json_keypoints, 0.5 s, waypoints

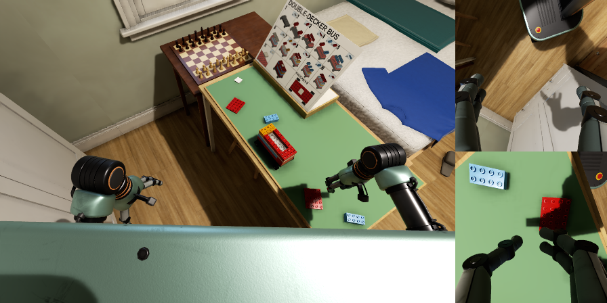R 348 -384 112, -1 1 -100, -7 100 1, 23, tips 0 -21 146, 12 20 146, -12 20 146. L 258 255 197, 0 0 -100, -93 36 0, 126, tips 0 75 145, 12 -74 147, -12 -74 147. Base. Camera 118 -3 817, 46 1 -89, 2 -100 0
{"right": {"points": [349.4, -384.8, 232.1, 349.8, -405.5, 111.9, 347.0, -362.4, 112.2], "thumb": [0.0, -20.7, 145.6], "index": [11.5, 19.6, 146.4], "middle": [-11.5, 19.6, 146.5]}, "left": {"points": [258.6, 255.0, 316.9, 190.0, 281.8, 197.3, 326.2, 228.9, 196.6], "thumb": [0.0, 75.1, 145.5], "index": [11.5, -74.0, 146.6], "middle": [-11.5, -74.0, 146.6]}, "base": [0.0, 0.0, 0.000]}

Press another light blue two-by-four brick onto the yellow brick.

{"right": {"points": [258.3, -461.8, 189.4, 254.3, -482.6, 69.3, 261.6, -440.5, 69.4], "thumb": [0.0, -20.7, 145.7], "index": [11.5, 19.1, 146.3], "middle": [-11.5, 18.9, 146.4]}, "left": {"points": [258.8, 255.0, 316.9, 190.2, 281.9, 197.3, 326.3, 229.0, 196.6]}, "base": [0.1, -0.1, 0.000]}
